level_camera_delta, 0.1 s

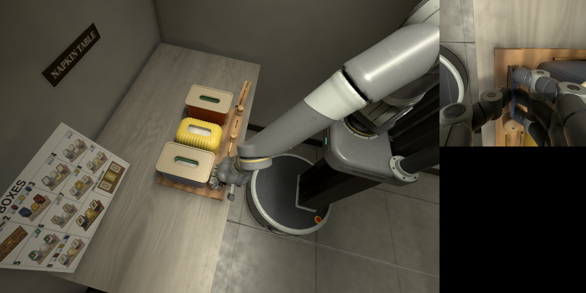R 63 734 249, -22 97 6, -94 -22 25, 0, tips 0 -13 176, 30 9 177, 0 10 178, -30 8 178. Base. Camera 836, 6 88 48, 100 -7 0

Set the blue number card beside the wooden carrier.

R500500499501496500500t500505498i500496498m500496499r500497499 B500500500
